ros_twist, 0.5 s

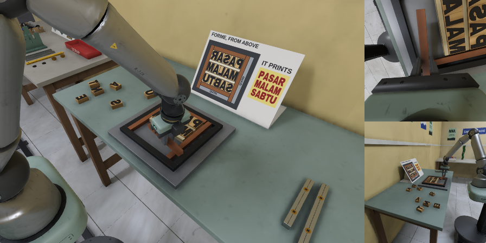R 440 -101 84, 3 22 -97, 99 -17 -1, 19. Base. Camera 112 -468 587, 56 51 -66, 67 -74 -1

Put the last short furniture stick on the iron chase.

twist: {linear: {x: -0.008, y: 0.118, z: -0.022}, angular: {x: 0.05, y: -0.02, z: 0.30}}
gripper: {position: 0.009}
cmd_vel: {linear: {x: 0.000, y: 0.000}, angular: {z: 0.000}}
